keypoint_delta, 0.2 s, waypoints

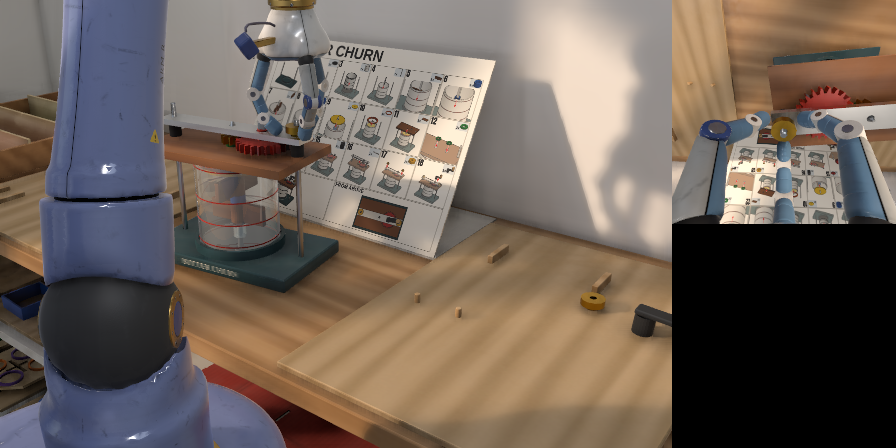R -55 263 950, 0 100 0, -43 0 90, 37, tips 0 -27 147, 23 13 147, -23 13 146. Base. Camera 475, -1 39 92, 100 1 0

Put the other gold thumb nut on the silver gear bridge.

R501477500501500495498500504t500501500i499500500m500500500 B500500500
